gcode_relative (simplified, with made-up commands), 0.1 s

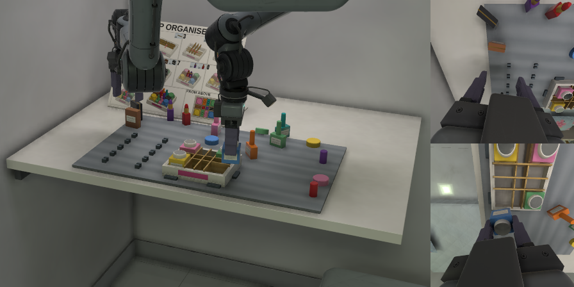R 144 39 110, 0 0 -100, 96 -26 0, 43. L 477 284 133, 0 0 -100, -61 -79 0, 66. Base. Camera -1319 312 767, 90 -14 -40, -14 -99 3

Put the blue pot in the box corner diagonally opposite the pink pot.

T1 G91 G1 X5.3 Y7.9 Z-0.1 A-0.1 B0.1 C-3.1 S33.3
